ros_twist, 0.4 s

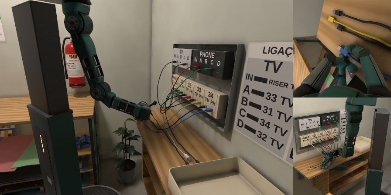R 381 -147 24, 50 48 -72, -52 -50 -69, 24, tips 0 30 106, 14 8 154, -13 7 153. Base. Camera -421 -826 493, 75 60 -30, 63 -78 1

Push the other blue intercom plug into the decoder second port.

twist: {linear: {x: -0.001, y: 0.001, z: 0.070}, angular: {x: 0.00, y: 0.00, z: 0.00}}
gripper: {position: 0.009}
thumb: {thumb_x: 0.000, thumb_y: 0.000, thumb_z: 0.000}
index: {index_x: 0.000, index_y: 0.000, index_z: 0.000}
middle: {middle_x: 0.000, middle_y: 0.000, middle_z: 0.000}
cmd_vel: {linear: {x: 0.000, y: 0.000}, angular: {z: 0.000}}
